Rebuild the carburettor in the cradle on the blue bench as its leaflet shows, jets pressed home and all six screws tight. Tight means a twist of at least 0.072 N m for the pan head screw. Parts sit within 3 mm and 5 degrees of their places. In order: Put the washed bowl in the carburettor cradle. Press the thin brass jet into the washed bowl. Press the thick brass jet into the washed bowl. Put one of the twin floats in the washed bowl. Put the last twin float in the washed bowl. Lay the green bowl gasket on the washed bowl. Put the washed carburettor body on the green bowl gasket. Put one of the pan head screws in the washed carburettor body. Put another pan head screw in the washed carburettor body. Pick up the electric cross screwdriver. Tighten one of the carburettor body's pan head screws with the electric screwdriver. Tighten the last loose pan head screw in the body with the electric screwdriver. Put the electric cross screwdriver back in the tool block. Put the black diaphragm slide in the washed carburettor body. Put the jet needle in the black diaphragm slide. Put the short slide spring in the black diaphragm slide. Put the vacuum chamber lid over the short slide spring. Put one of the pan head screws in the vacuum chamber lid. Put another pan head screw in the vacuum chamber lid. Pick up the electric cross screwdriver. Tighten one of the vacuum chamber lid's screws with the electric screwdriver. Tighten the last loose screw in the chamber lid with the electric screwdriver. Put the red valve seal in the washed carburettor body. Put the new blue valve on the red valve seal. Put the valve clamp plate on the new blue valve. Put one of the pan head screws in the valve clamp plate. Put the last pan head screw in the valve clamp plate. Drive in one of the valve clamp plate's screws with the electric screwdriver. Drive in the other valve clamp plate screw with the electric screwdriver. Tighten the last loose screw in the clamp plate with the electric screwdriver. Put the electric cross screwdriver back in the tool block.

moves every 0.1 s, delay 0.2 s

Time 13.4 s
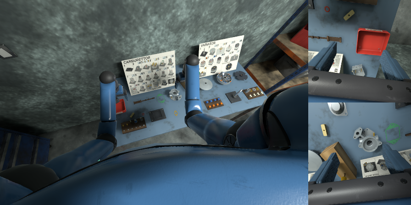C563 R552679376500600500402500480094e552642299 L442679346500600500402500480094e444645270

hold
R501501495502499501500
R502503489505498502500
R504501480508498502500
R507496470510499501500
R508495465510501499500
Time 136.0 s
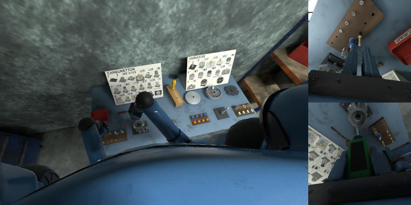C563 R471666318468594507478500402046e541651267 L421706300510599510433500574015e452651223

R499520509501495501500
R500526502
R500525499
R500521498
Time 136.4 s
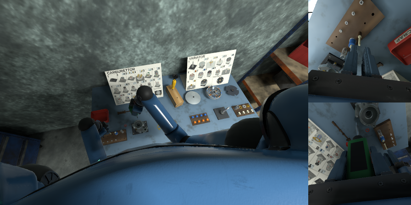C563 R470674324467594504487500401046e541650268 L421706300510599510433500574015e452651223

R500517499
R500509500
hold
hold
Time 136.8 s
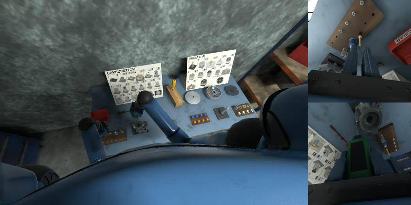C563 R470682324467594505487500401046e542651267 L421706300510599510433500574015e452651223

hold
hold
hold
hold
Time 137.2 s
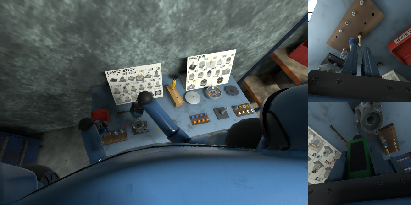C563 R470682324467594505487500401046e543651266 L421706300510599510433500574015e452651223

hold
hold
hold
hold
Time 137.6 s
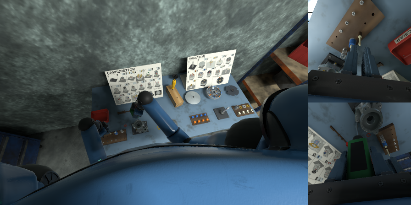C563 R470682324467594505487500401046e543651266 L421706300510599510433500574015e452651223

hold
hold
hold
hold
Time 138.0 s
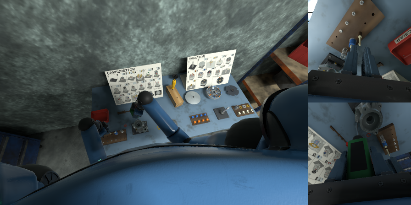C563 R470682324467594505487500401046e543651266 L421706300510599510433500574015e452651223

hold
hold
hold
R500500499499500500500
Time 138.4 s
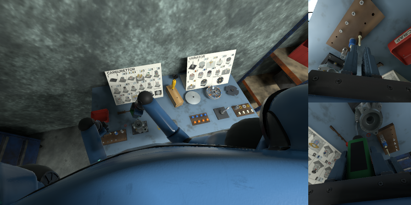C563 R470682324467594505487500401046e543651266 L421706300510599510433500574015e452651223

R500502498499500501500
R500503499
R500503499
R500502499
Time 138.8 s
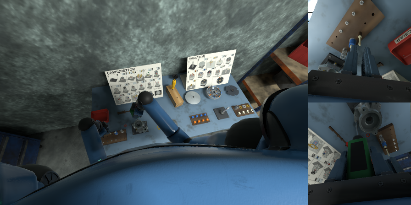C563 R470683323466594504487499401046e543651266 L421706300510599510433500574015e452651223

R500502500
R500502500
R500502500
R501503499
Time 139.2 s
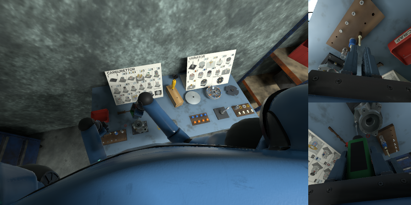C563 R470685324466594504487499401046e543651266 L421706300510599510433500574015e452651223

R501504498
R501506497
R501508498
R501508498
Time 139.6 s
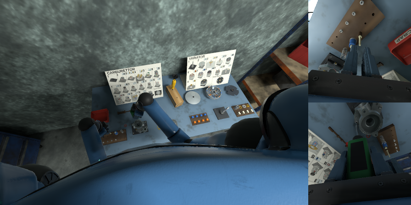C563 R470685324466594505487500401046e543651266 L421706300510599510433500574015e452651224

hold
hold
hold
hold
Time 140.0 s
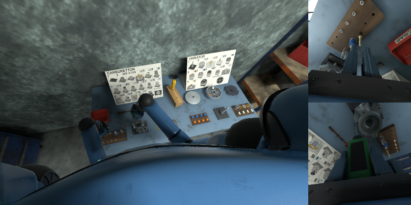C563 R470685323465594505487501401046e544651265 L421706300510599510433500574015e452651224

R501507498
hold
hold
hold
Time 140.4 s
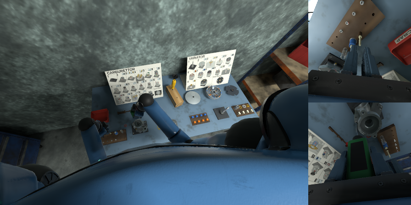C563 R470686324465593506487501401046e544651265 L421706300510599510433500574015e452651224

R501507498
hold
hold
hold
